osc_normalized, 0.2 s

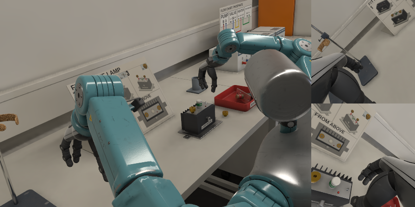R 556 -285 165, 0 0 -100, 93 -36 0, 38, tips 15 20 124, 24 73 125, 7 73 125. L 429 398 232, 0 0 -100, -100 0 0, 96, tips 15 12 123, 21 -106 124, 4 -106 125. Base. Camera -79 705 603, 63 -67 -39, -75 -65 -10

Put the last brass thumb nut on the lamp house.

[-0.046, -0.242, -0.016, 0.003, -0.003, 0.218, 0.21, 0.000, 0.000, 0.000, 0.000, 0.000, 0.000, 0.000, 0.000, 0.000, 0.000, 0.000, 0.000, 0.000, 0.000, 0.000, -1.00, 0.000, 0.000, 0.000, 0.000, 0.000, 0.000, 0.000, 0.000, 0.000, 0.000, 0.000, 0.000]
